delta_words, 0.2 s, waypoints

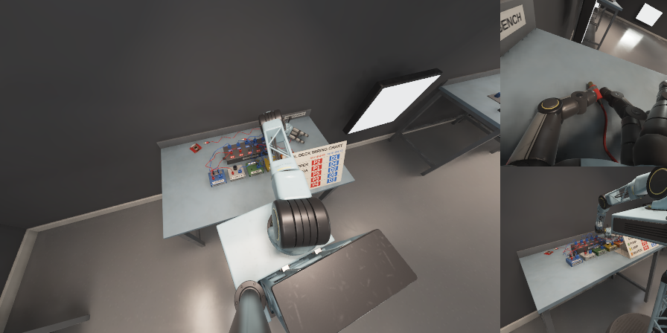R 400 1033 991, 87 45 18, 33 -27 -90, 6, tips 0 11 165, 30 126 155, 0 40 181, -30 125 157. Camera 1892, 0 85 53, 100 0 0

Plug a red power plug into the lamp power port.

R up 3 near 1 tipaway 0 close 6t500501499i500500500m500488497r500501499
